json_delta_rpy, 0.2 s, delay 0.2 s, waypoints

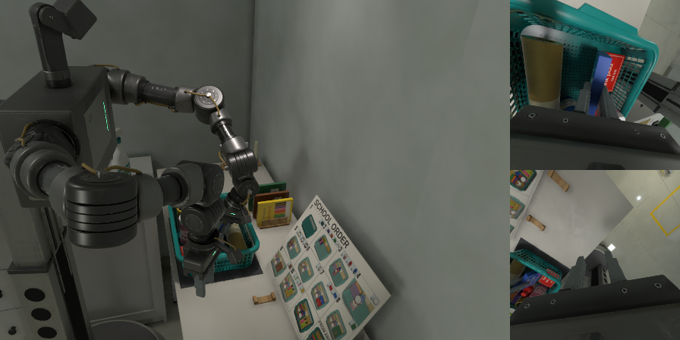R 428 -383 1103, 0 0 -100, -42 -91 0, 36. L 459 -16 948, -43 -8 -90, -88 -17 44, 17. Base. Camera 452 -1072 1820, 10 86 -51, 100 -9 4

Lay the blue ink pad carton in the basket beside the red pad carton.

{"right": {"position": {"x": 0.1, "y": 0.0, "z": 0.3}}, "left": {"position": {"x": 1.6, "y": 0.1, "z": -2.2}, "rotation": {"roll": 0.0, "pitch": 0.1, "yaw": 0.2}, "grip": 0.07}}
